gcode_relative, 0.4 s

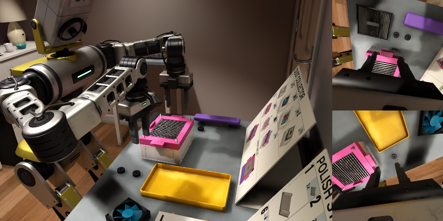R 353 -95 932, 0 0 -100, -20 -98 0, 41. L 380 156 927, 0 0 -100, 100 1 0, 58. Base. Camera 710 -734 1351, -35 83 -43, 93 36 -6

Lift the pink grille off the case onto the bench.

T1 G91 G1 X6.6 Y10.6 Z0.1 A-0.1 B0.1 C-16.9 S46.1
T2 G91 G1 X0.6 Y-1.3 Z-4.6
